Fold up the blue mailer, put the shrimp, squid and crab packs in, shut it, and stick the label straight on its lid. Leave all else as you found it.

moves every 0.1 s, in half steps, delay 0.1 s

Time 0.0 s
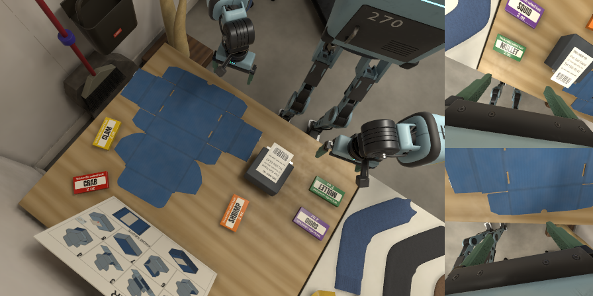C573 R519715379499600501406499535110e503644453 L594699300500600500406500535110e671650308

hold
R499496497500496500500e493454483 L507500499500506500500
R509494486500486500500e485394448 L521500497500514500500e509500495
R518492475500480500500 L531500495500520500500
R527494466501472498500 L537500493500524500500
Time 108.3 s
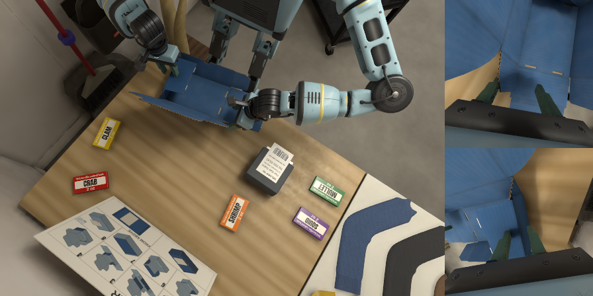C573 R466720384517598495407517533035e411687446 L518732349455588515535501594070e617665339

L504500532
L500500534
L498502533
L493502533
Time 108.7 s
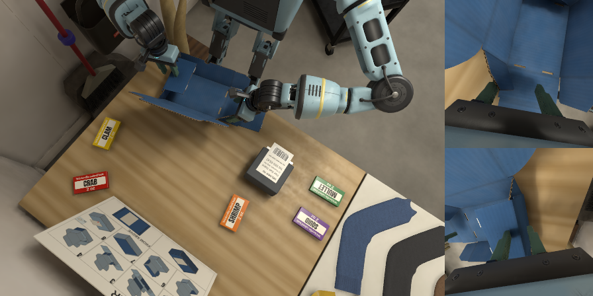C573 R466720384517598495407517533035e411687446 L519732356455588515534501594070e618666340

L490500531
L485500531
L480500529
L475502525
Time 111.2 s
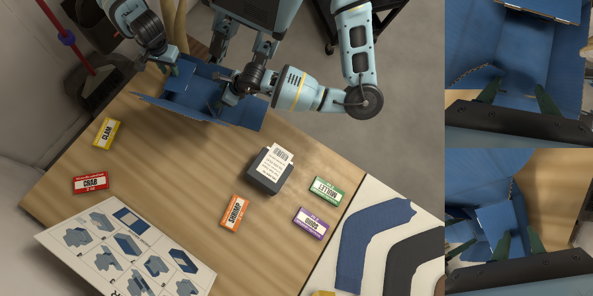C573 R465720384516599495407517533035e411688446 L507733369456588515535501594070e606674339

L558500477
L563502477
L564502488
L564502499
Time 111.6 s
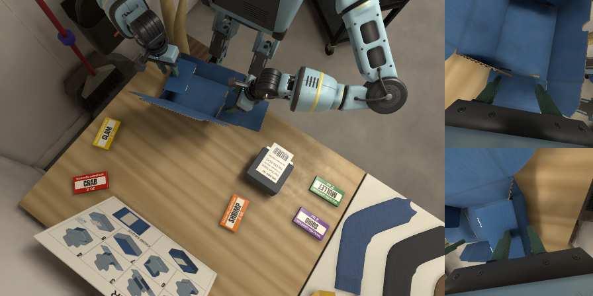C573 R466720384517598495407517533035e411688446 L522733364455588515535501594070e622667343

L557500512
L549500523
L538500536
L525500546
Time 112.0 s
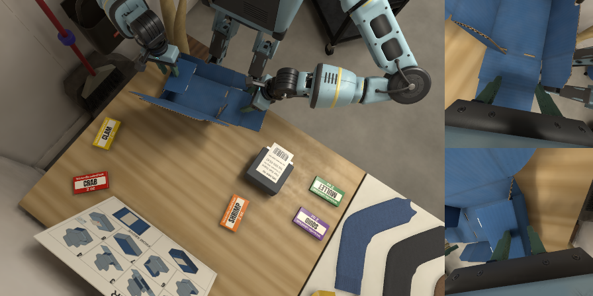C573 R466720384517598495407517533035e411688446 L534733367455588515535501594070e632663348

L510502547
L498502547e491514500
L477502538
L461500521
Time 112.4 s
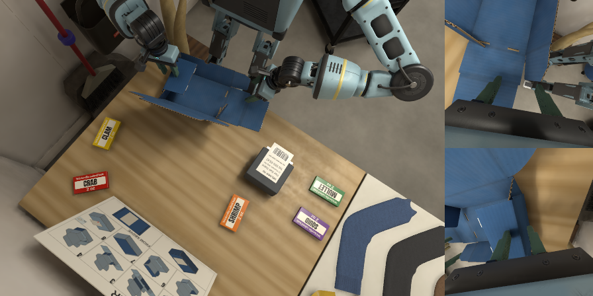C573 R466720384517598495407517533035e411688446 L536733377455588515535501594070e632665349

L462500502
L473498485
L482500476
L485502472
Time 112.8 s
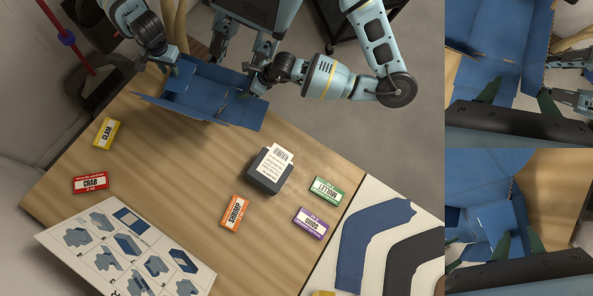C573 R466721384517598495407517533035e411688446 L529733377456588515535501594070e625669346

L485500469
L488500470
L488502470
L485500472
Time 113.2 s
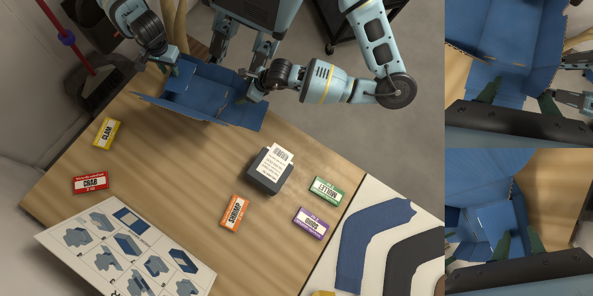C573 R466721384517598495407517533035e411688446 L526733372456588516535501594070e624668344

L478500476
L472500481
L464500488
L460500494
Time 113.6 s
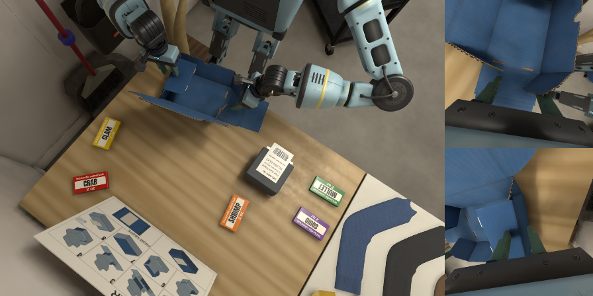C573 R466721384517598495407517533035e411688446 L522733367456588516535501594070e620669342

L459502500
L460500502
L463500504
L465500508
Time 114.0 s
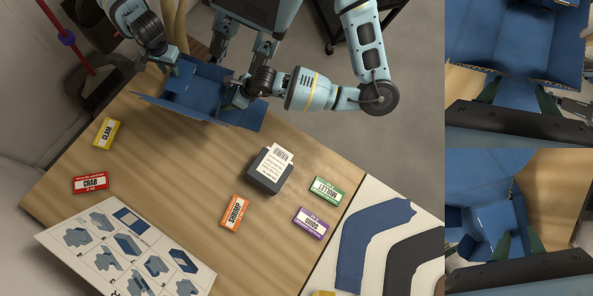C573 R466721384517598495407517533035e411688446 L514733367456588516535501594070e612672340

R495512503 L468500508e467508490
L471498509
L475500509
L479500507
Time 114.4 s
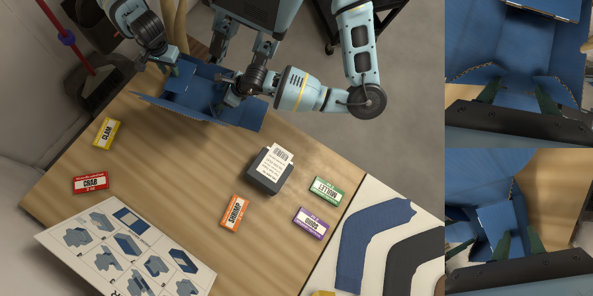C573 R466721384517598495407517533035e411688446 L507732369456588515535501594070e604675338

L487500505
L490500503
hold
L498502501
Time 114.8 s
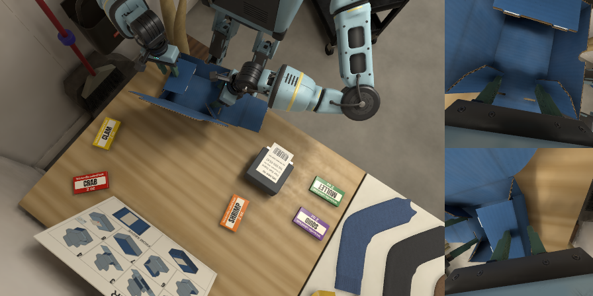C573 R466721384516598495407517533035e411688446 L504732369456588515535501594070e602675338

hold
hold
L515502494500500500490
L533502489500500500490
L546500484500500500460
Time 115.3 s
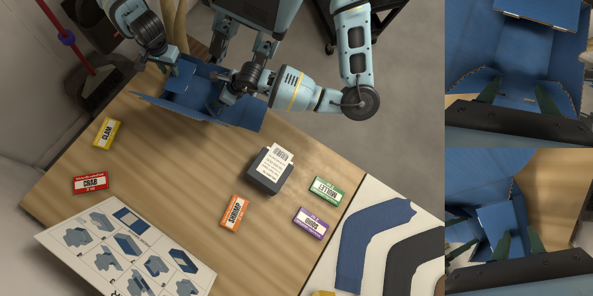C573 R466721384517598495407517533035e411688446 L505732369455588515535501594065e603675338

L553500480502500499460
L556500478502500499461
L559500479500500500500
L568496483500500504500
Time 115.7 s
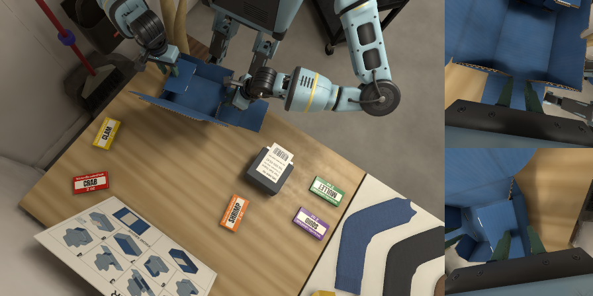C573 R466721384517598495407517533035e411688446 L518732365456588516534501594009e618669341

L576494488503500510500
L579494495505500513500
L580498500505500513500
L578500501504500511500
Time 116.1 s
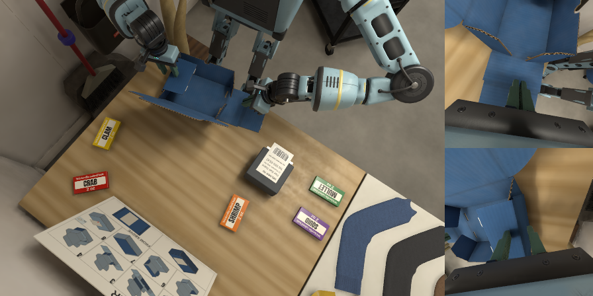C573 R466721384516598495407517533035e411688446 L532731363450585517534501594003e633661347

L575504504504500511500
L567508506507500512500
L561510508507500512500
L552514508504502511500
